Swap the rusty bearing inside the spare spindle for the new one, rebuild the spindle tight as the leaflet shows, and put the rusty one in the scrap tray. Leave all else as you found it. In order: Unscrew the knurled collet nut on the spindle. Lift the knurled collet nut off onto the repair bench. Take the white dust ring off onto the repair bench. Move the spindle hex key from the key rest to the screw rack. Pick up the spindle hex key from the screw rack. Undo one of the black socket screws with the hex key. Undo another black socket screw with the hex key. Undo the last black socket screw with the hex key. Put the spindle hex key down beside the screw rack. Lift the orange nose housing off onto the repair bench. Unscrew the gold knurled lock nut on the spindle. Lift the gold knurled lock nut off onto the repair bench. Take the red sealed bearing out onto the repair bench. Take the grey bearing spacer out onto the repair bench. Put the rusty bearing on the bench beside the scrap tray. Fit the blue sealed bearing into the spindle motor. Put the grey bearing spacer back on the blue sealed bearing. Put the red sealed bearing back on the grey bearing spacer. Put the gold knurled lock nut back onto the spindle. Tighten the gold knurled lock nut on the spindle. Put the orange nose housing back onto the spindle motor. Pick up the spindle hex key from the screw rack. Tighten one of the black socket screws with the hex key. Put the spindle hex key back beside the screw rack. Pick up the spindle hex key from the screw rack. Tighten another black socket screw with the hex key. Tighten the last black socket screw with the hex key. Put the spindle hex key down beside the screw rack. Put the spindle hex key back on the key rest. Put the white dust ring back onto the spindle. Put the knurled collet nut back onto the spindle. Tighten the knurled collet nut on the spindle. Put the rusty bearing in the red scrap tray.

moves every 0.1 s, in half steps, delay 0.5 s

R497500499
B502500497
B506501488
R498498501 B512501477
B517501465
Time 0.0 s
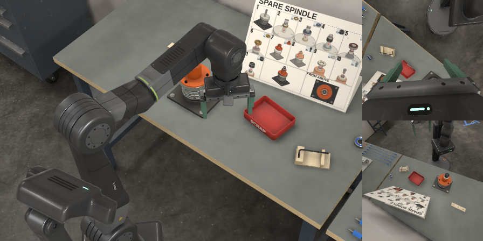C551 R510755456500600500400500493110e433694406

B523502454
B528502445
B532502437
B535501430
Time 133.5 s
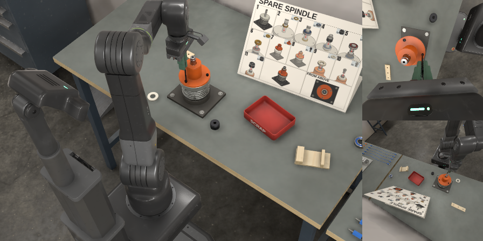C551 R478789536501600499447500415004e448694457

R506500498500618500500
R505500496500618500500
R503500495500618500500
R502498493500620500500
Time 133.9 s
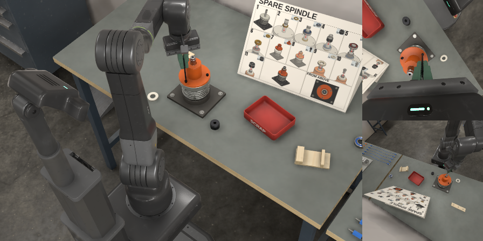C551 R479789537500600499401500487004e448694459

R500498494500620500500
R500498494500618500500
R500500494502618499500
R498500494502618499500
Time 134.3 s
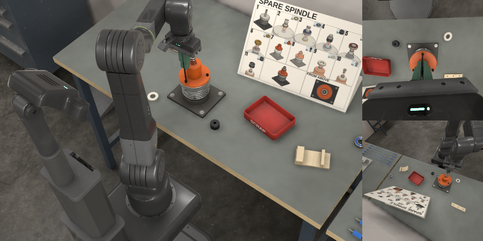C551 R480789537499600499427500568004e448694459

R498498494500618500500
R496498495500610500500
R497500497500570500500
R499500498500526500500
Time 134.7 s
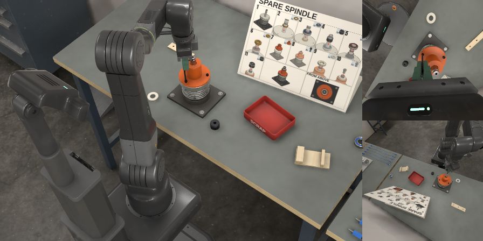C551 R480789536499600500507500600004e448694458

hold
hold
R502508499
R502514499500492500500
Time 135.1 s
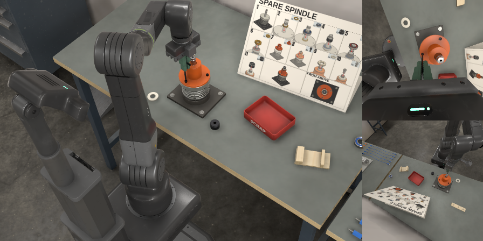C551 R480789535499600501574500567004e448694456

R500510500500452500500
R503504503500406500500
R503500503500386500500
R503500503500382500500
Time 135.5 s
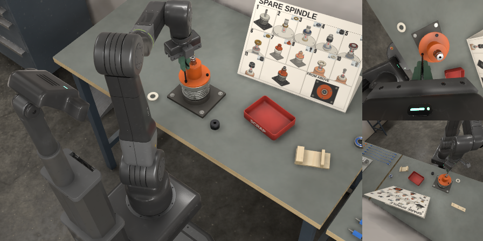C551 R480789535500600501586500551004e448694456

R501500504500382500500
R500500503500382500500
R498500504500382500500
R497500503500380500500
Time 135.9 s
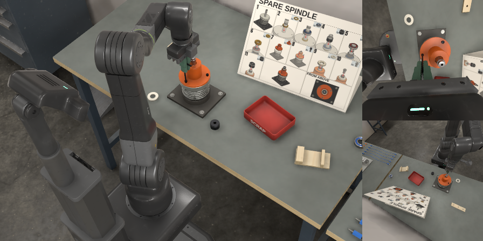C551 R480791535499600501563500577004e448694457

R497500503500380500500
R496500501500382500500
R496500501500382500500
R496500498500382500500
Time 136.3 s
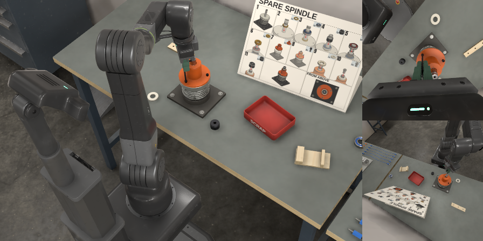C551 R480791536499600500481500598004e448694458

R496500498498382501500
R496500498499382498500
R496500495499382498500
R496500495500380500500
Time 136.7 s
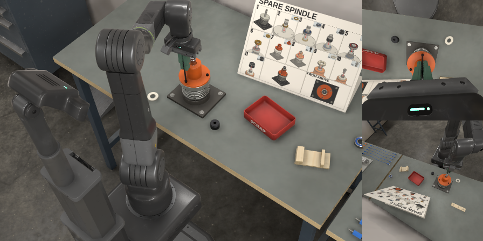C551 R480791537500600500407500538004e448694459

R498500494500380500500
R498500494500382500500
R499500493500382500500
R500500494500382500500
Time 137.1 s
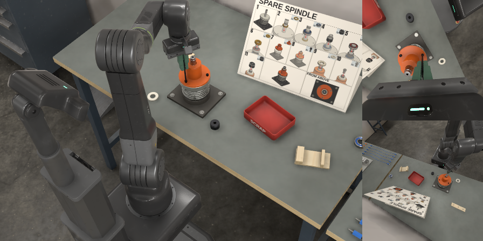C551 R478791537501600499412500452004e448694459

R502500493499382498500
R503500495499382498500
R503500495500382500500
R505500496500390500500
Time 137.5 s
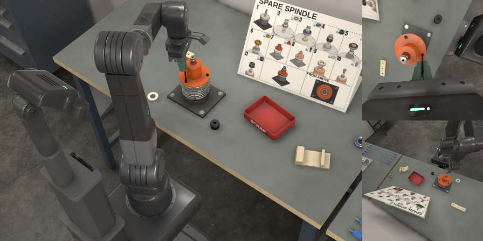C551 R478791536501600500481500402004e448694457

R503500497500430500500
R502500499500474500500
hold
hold
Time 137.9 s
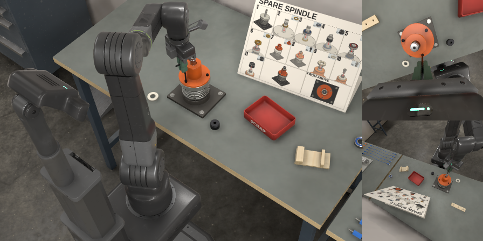C551 R478791535501600501564500423004e448694456

R502492499
R502486499500508500500
R500488500500548500500
R496496501500592500500
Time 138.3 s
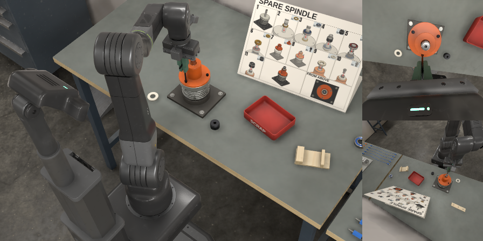C551 R479791535500600501590500456004e448694456

R495498504500614500500
R498498504500618500500
R498500504500618500500
R500500503499618498500
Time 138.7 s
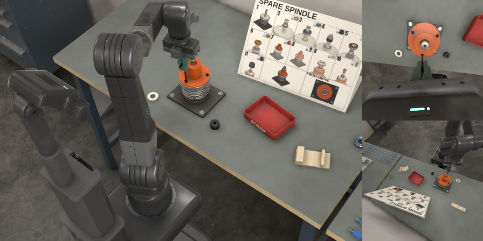C551 R479789535500600501587500450004e448694455

R501500504500618500500
R503500503500618500500
R503500503500620500500
R504498502500620500500
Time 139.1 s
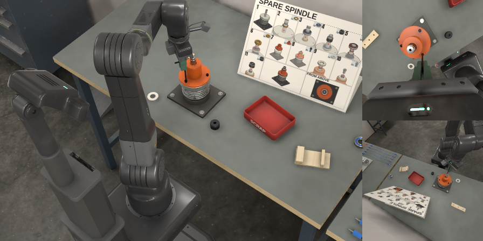C551 R478789536501600501521500402004e448694456

R504498502500618500500
R506500500500618500500
R504500499500618500500
R506498498500618500500
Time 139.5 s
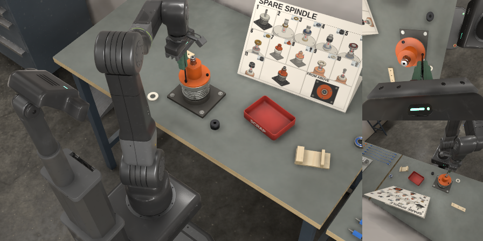C551 R478789536501600500447500415004e448694457

R505498496500618500500
R505500496500620500500
R503500495500620500500
R502500496500618500500
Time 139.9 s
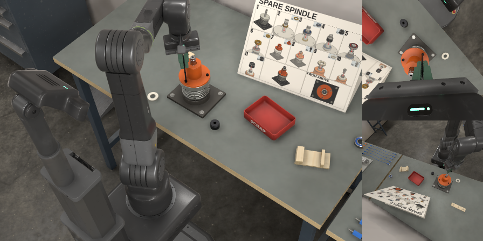C551 R479789537500600499400500498004e448694459

R500500494502618499500
R500498494502618499500
R499498493500618500500
R498500494500618500500
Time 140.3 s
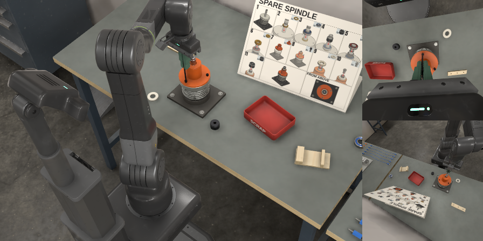C551 R480789537499600499435500576004e448694459

R498500494500618500500
R496498495500610500500
R497498497500570500500
R499500498502526499500
